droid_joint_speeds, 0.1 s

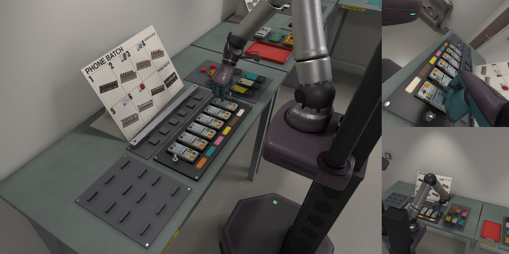R joints 36 32 10 112 32 59 -140, 394 -71 39, 0 0 -100, 0 100 0, 0, tips 21 44 80, 16 53 126, 6 44 74, -10 40 66, -22 39 60. Torso joints 680. Camera 5 819 737, 39 -64 -67, -85 -52 0

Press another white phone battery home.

[-0.15, -0.10, 0.11, 0.19, 0.12, -0.19, 0.11, 1.00, 0.000, 0.000, 0.000, 0.000, 0.000, 0.000, 0.000, 0.000, 0.000, 0.000, 0.000, 0.000, 0.000, 0.000, 0.000, 0.000]
